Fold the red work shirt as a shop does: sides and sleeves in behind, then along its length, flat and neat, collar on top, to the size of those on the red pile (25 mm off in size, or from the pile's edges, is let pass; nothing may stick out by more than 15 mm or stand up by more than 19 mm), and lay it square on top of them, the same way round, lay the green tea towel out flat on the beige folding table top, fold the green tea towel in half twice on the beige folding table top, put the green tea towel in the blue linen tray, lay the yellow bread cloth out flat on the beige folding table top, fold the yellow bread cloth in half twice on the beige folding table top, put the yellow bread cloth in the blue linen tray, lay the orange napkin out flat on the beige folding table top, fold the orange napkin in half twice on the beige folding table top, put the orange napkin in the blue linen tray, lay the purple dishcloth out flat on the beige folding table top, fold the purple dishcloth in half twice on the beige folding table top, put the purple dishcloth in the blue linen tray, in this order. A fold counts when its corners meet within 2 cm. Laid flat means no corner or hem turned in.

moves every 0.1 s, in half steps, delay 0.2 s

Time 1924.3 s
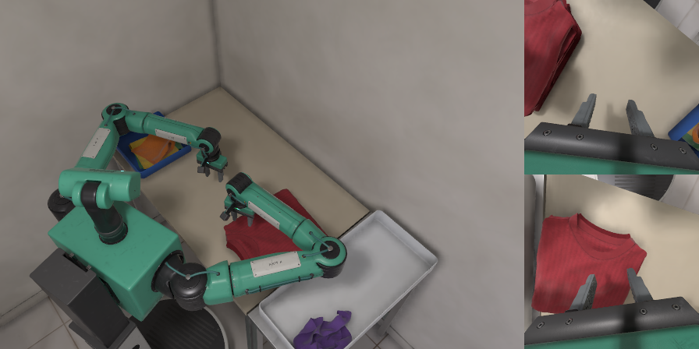C552 R483838456501600500409501541050e549785389 L454839508500600499412501548050e367785536

B477445473
B479449474
R495498505 B482457477
B486468483
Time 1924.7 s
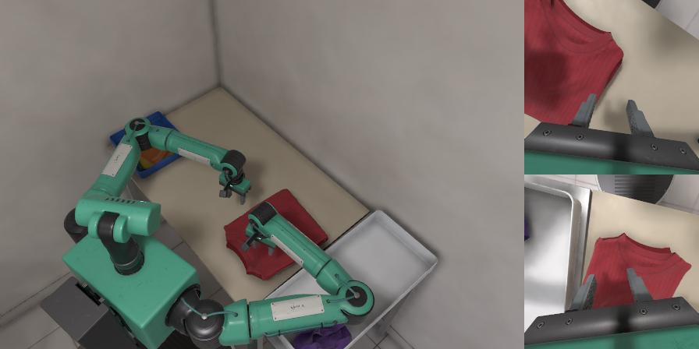C552 R503839426500600500412500548050e562785356 L478839480500600500416500554050e391785517

B491480490
B497490495
B499487493
B499475487
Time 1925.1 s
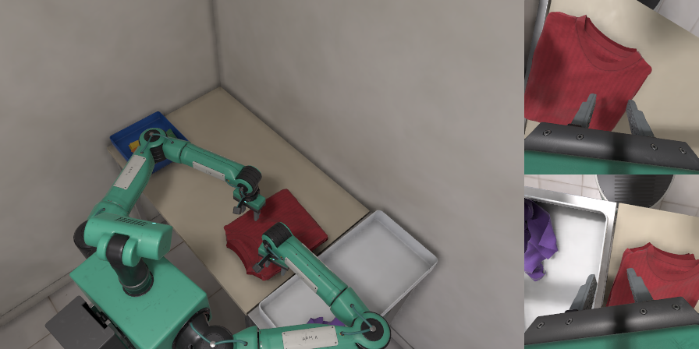C552 R509839414500600500414500550050e566785343 L486839468500600500418500557050e400785508

B497460481
L510494483 B496448475
B495441471
B495439470
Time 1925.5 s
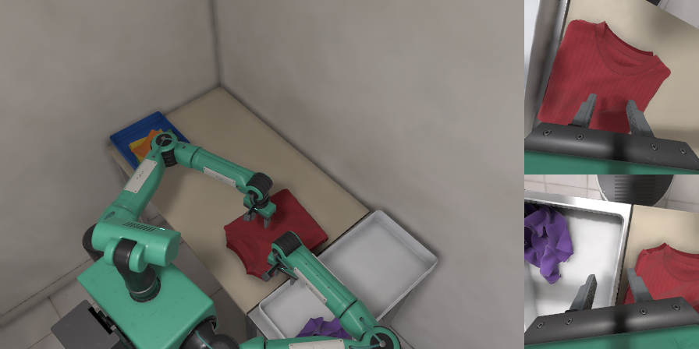C552 R519839402501600500416501554050e572785330 L499839458500600499420501561050e413785502

B494439470
B495444473
B496454477
B497465482
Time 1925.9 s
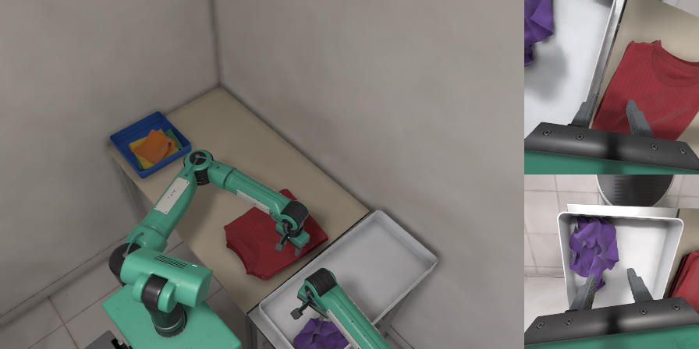C552 R543839370500600500421500562050e590785290 L528839427500600500427500568050e449785478

B498480490
hold
hold
hold
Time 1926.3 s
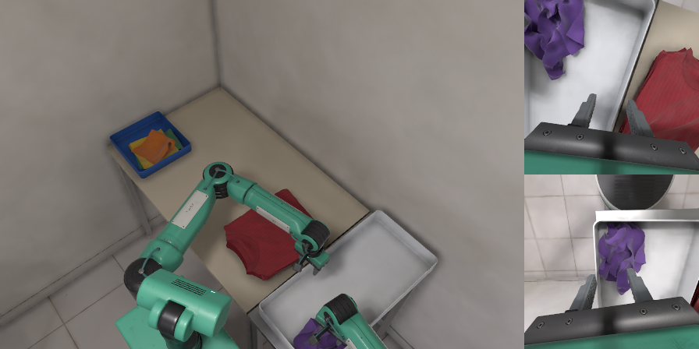C552 R550839358500600500424500565050e594785278 L537839416500600500429500570050e460785469

hold
hold
hold
hold
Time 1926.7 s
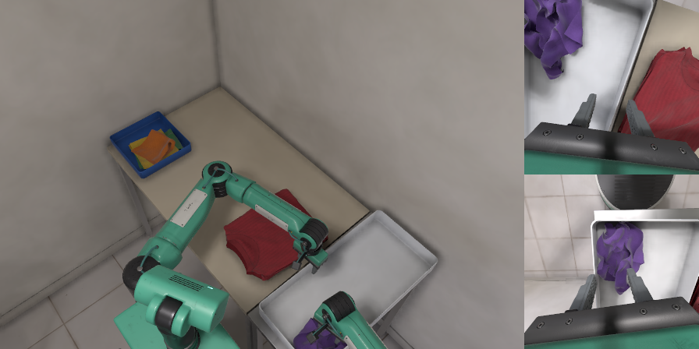C552 R550839359500600500424500565050e594785277 L537839417500600499429500570050e460785469

hold
R495502505
R491510507500502500500
R484520516500506500500
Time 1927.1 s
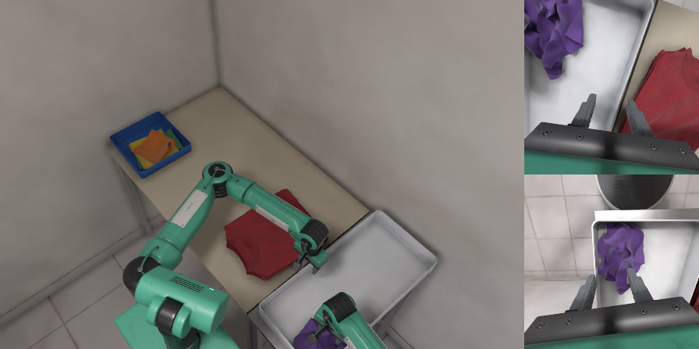C552 R550839359500600500424500564050e594785277 L537839417500600500429500570050e460785469

R477528525500510500500
R472536532500512500500
R469546537500512500500
R469552537500512500500
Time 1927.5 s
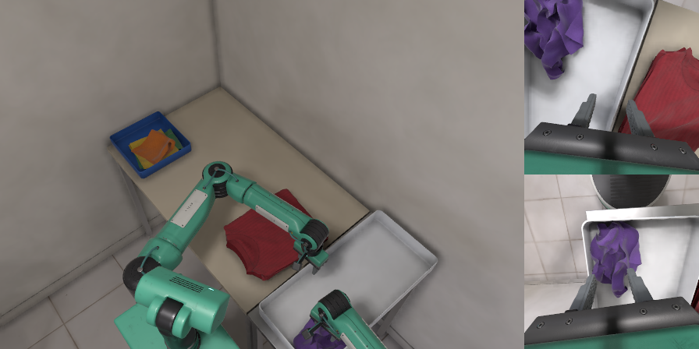C552 R547844363500600500427500568050e594787283 L537839417500600500429500570050e460785469

R468554535500512500500
R470556532500510500500
R474556530502510500500
R477552523502508500500
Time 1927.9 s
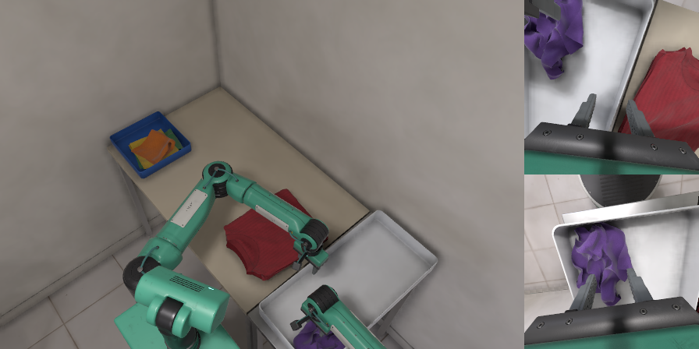C552 R541855371500600499433501574050e594793294 L537839417500600500429500570050e460785469

R482542517502506500500
R485530512500504500500
R491518507500504500500
hold
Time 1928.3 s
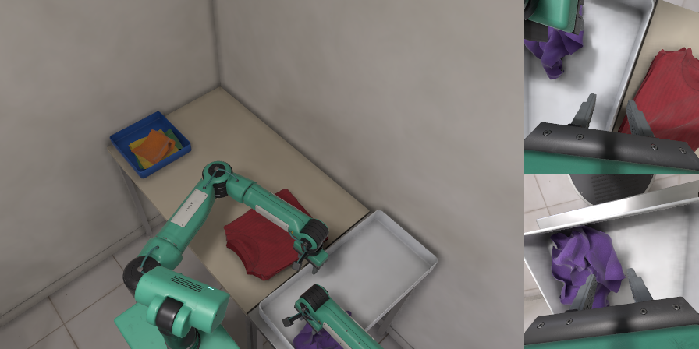C552 R536866376500600499438500578050e592801302 L537839417500600500429500570050e460785469

hold
hold
hold
hold
R500498498
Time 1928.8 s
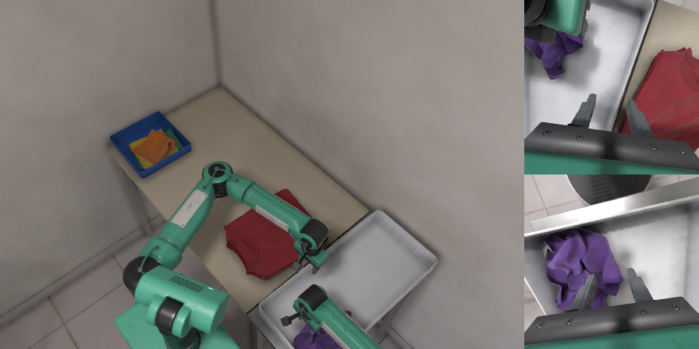C552 R536867376500600500438500579050e592802303 L537839417500600500429500570050e460785469

hold
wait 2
R498502498504500501500
R498508498507502505500e504504481
R497516496514504512500
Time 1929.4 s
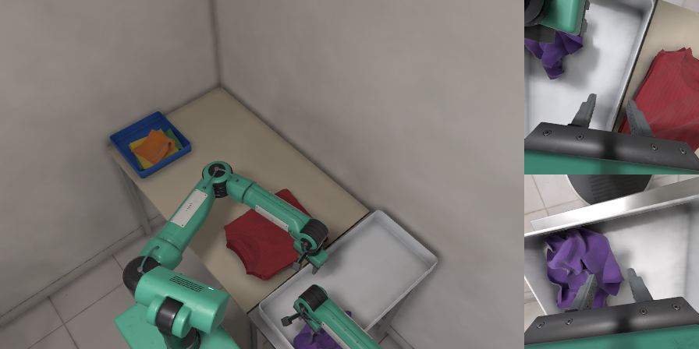C552 R536867376500600500438500579050e592802303 L537839417500600500429500570050e460785469

R497522496518504516500
R497526496518504516500
R498530498516502514500
R498530500512502511500
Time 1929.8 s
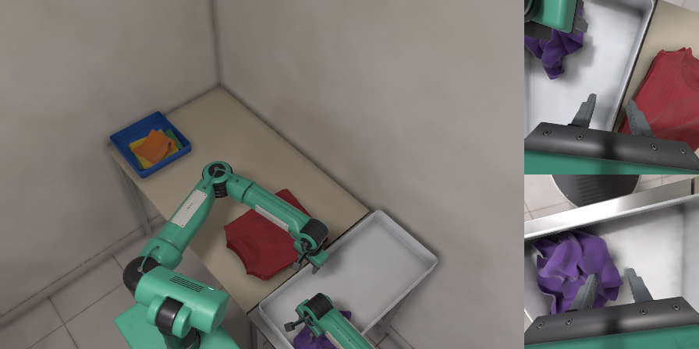C552 R536871376491599510441487579050e592805295 L537839417500600500429500570050e460785469

R498526500507502505500
R498518500504500501500
R498512498502500502500
hold
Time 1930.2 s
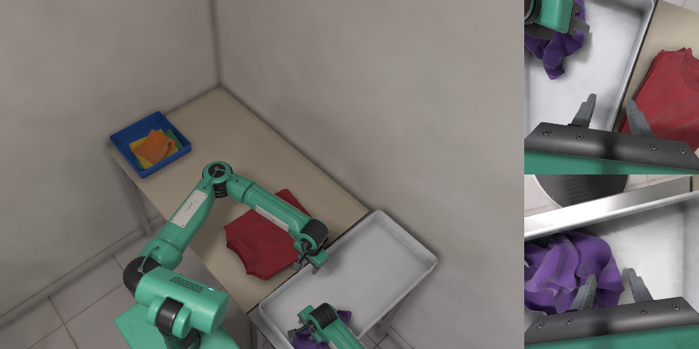C552 R536877376485597518443477579050e592811288 L537839417500600500429500570050e460785469

hold
R498498500
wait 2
R498498500500500500503
R498498500500500500495
hold
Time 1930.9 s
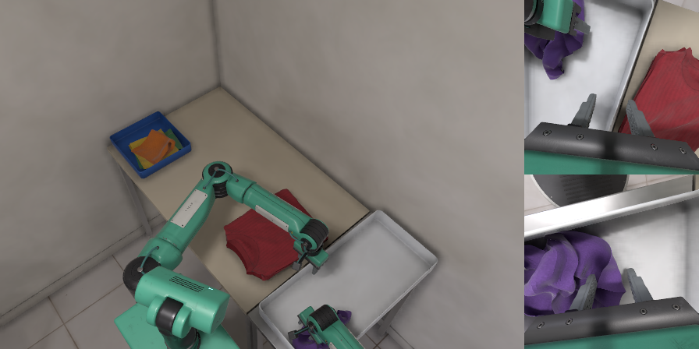C552 R536878376484597518443476579050e591811287 L537839417500600500429500570050e460785469

R498498502500500498488
R499498504
R499498504498500498495
R499498504
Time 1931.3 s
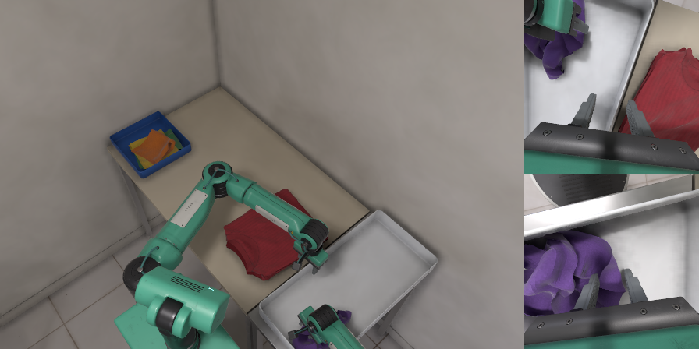C552 R536878376485597518443477579041e591811288 L537839417500600500429500570050e460785469

R499498504498500498496
R499498504
R499498504500500498496
hold
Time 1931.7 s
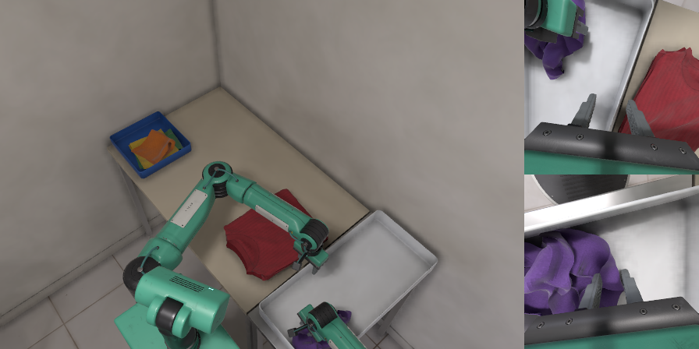C552 R536878377486598517443478579032e591811290 L537839417500600500429500570050e460785469

R498500502
R498500502498500500500
hold
hold
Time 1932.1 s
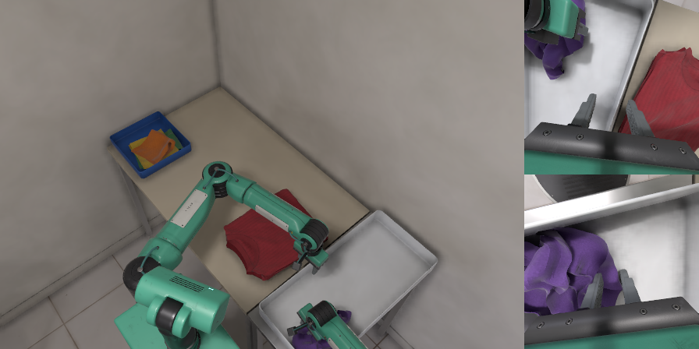C552 R536878378486598516443479579028e591811291 L537839417500600500429500570050e460785469

hold
R498496498500496498500
R498492498499492496500
R496488501497486492500
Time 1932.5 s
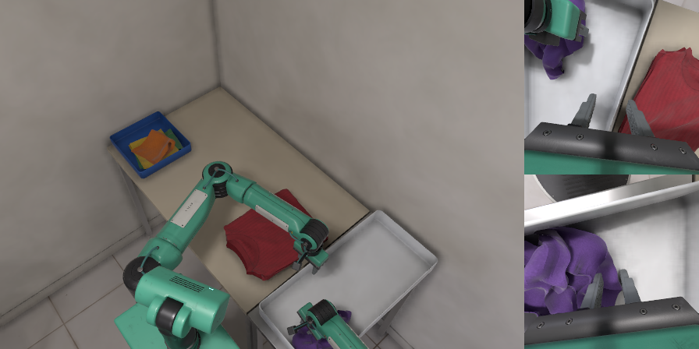C552 R536878378487598515442480579028e591811292 L537839417500600500429500570050e460785469

R496484499493480491505
R494480497492476489500
R491480493490476487500
R486484490488484487500
